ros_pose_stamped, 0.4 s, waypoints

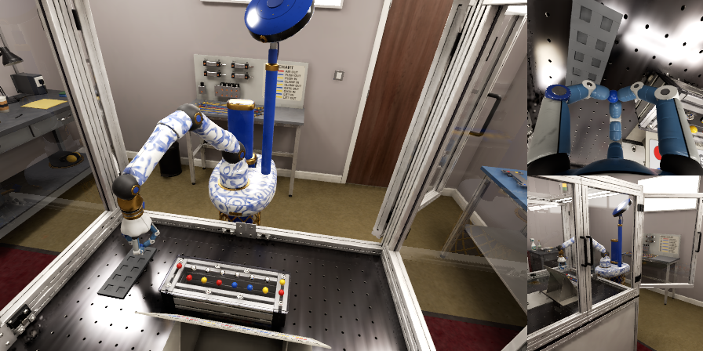R 562 -222 977, 0 -1 -100, 24 97 -1, 12, tips 0 -18 132, 11 6 131, -11 7 132. Base. Camera 1169 209 1682, -85 -5 -52, -9 100 5
pose: {position: {x: 0.5624, y: -0.2223, z: 0.9769}, orientation: {x: 0.121, y: 0.993, z: -0.004, w: 0.002}}
gripper: {position: 0.0122}
thumb: {thumb_x: 0.0000, thumb_y: -0.0176, thumb_z: 0.1317}
index: {index_x: 0.0106, index_y: 0.0061, index_z: 0.1315}
middle: {middle_x: -0.0105, middle_y: 0.0066, middle_z: 0.1317}
base: {forward: 0.0000, left: 0.0000, turn_left: 0.000}

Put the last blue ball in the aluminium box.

pose: {position: {x: 0.6145, y: -0.1275, z: 0.9769}, orientation: {x: 0.120, y: 0.993, z: -0.002, w: 0.001}}
gripper: {position: 0.0000}
thumb: {thumb_x: 0.0000, thumb_y: -0.0136, thumb_z: 0.1295}
index: {index_x: 0.0053, index_y: 0.0025, index_z: 0.1273}
middle: {middle_x: -0.0056, middle_y: 0.0027, middle_z: 0.1273}
base: {forward: 0.0002, left: -0.0001, turn_left: 0.001}
